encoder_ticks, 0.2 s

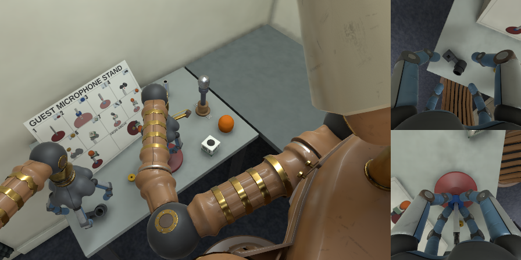R joints -73 80 99 115 103 86 21, 575 -83 76, -1 0 -100, -43 90 0, 32, tips 0 -25 179, 26 0 178, 0 27 178, -27 0 179. L joints 53 96 -107 117 -92 72 36, 598 244 107, 0 0 -100, 89 -45 0, 107, tips 0 63 178, 63 0 178, 0 -63 178, -63 0 178. Torso joints 306. Camera 103 276 973, 39 -45 -80, -75 -66 0
1215,2956,3177,3360,3220,3031,2289,32,0,-25,179,26,0,178,0,27,178,-27,0,179,2654,3140,835,3378,997,2870,2460,107,0,63,178,63,0,178,0,-63,178,-63,0,178,306

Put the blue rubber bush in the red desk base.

1214,2946,3194,3355,3239,3017,2291,17,0,-13,173,10,0,170,0,10,170,-8,-1,169,2654,3140,835,3378,997,2870,2460,107,0,64,178,63,0,179,0,-63,179,-63,0,179,306
